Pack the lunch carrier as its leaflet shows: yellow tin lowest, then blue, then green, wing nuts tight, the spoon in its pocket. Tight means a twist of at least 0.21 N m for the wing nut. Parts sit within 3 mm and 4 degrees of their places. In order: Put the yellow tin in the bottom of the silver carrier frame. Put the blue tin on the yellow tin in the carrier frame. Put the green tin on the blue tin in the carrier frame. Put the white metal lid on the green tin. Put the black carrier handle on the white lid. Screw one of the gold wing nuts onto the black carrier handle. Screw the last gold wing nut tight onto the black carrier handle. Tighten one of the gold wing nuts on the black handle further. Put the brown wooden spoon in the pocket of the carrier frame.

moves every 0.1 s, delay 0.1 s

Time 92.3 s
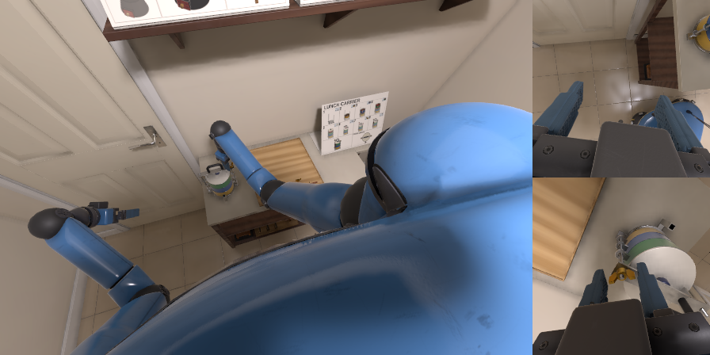C560 R458687372500600500447500415040e508637310 L367668306499590543600500502094e424648235

R500499500500496500500
R500500500500478500500
R500500500500458500500
R500500500500449500500
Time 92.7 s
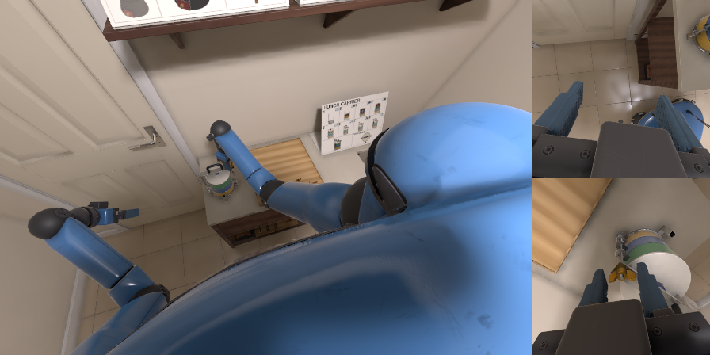C560 R458687372500600500477500403040e508636310 L367668306499590543600500502094e424648235

R500499500500448500500
R500499500500448500500
R500499500500447500500
R500500500500447500500
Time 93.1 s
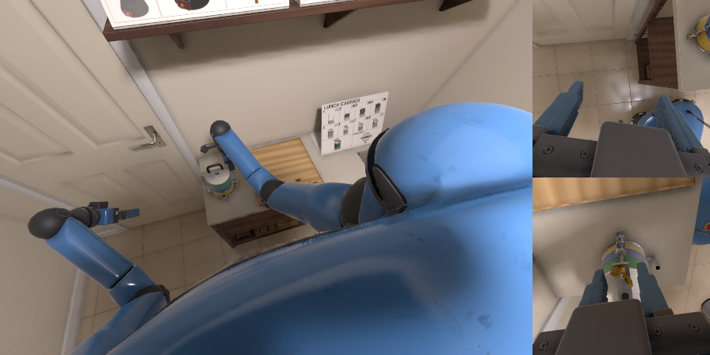C560 R458687372500600500553500415040e508636310 L367668306499590543600500502094e424648235

R500500500500448500500
R500500500500448500500
R500500500500448500500
R500500500500448500500
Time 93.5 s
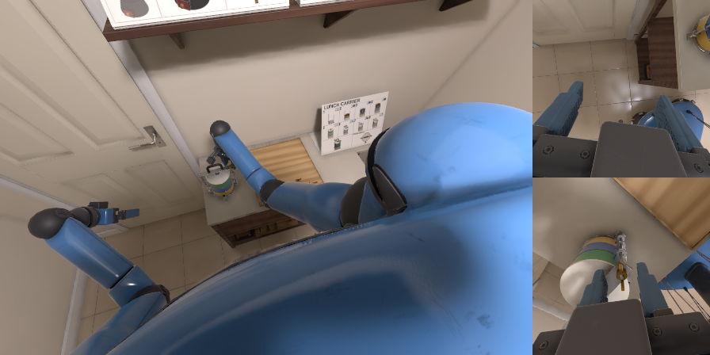C560 R458687372500600500598500479040e508636310 L367668306499590543600500502094e424648235

R500499500500447500500
R500499500500448500500
R500499500500448500500
R500500499500447500500
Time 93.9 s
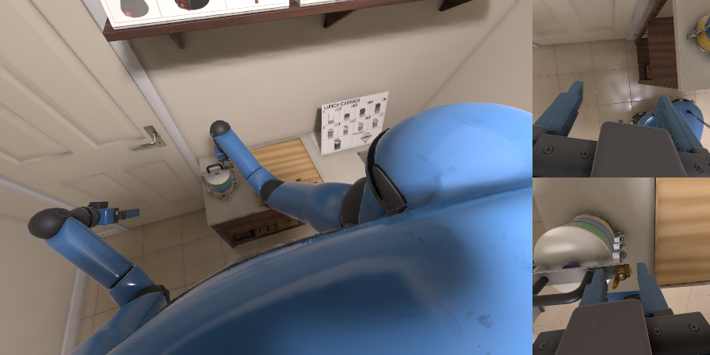C560 R458687372500600500584500555040e508636311 L367668306499590543600500502094e424648235

R500500499500451500500
R500500500500470500500
R500500500500490500500
hold
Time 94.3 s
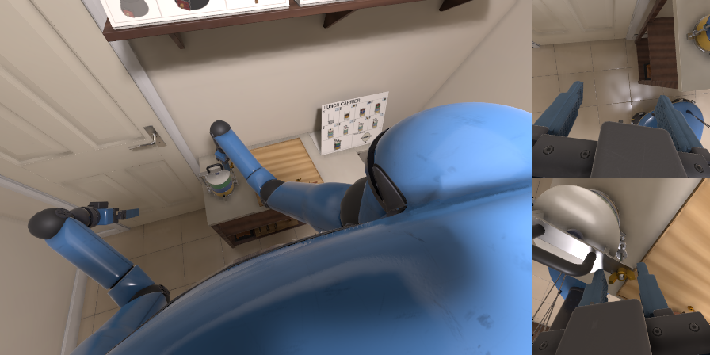C560 R457687372500600500549500587040e508636310 L367668306499590543600500502094e424648235

R500499500500500500488
R500499500
hold
hold
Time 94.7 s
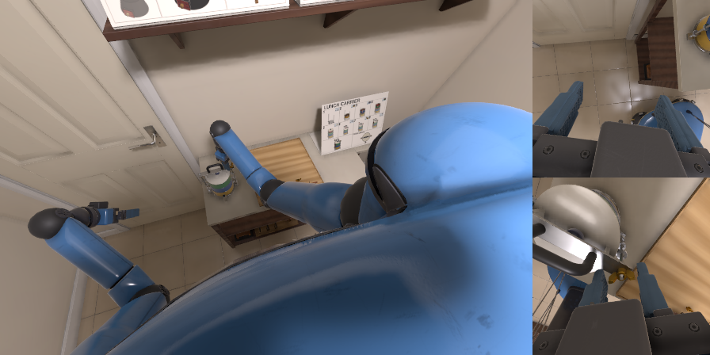C560 R457687372500600500549500587033e508636311 L367668306499590543600500502094e424648235

hold
hold
R500500500500504500500
R501500500500522500500
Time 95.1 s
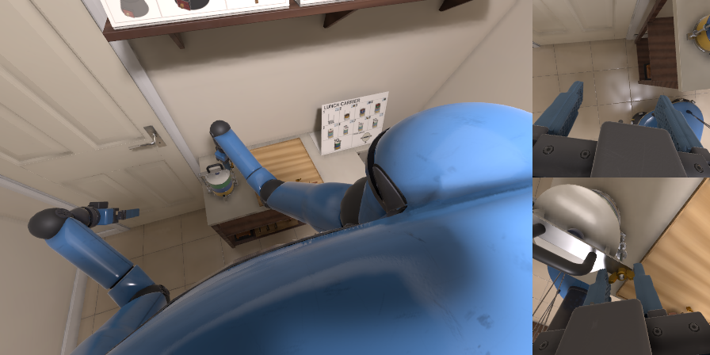C560 R457687372500600500551500586032e508636311 L367668306499590543600500502094e424648235

R501500500500541500500
R501500500500550500500
R501500500500552500500
R501500500500552500500
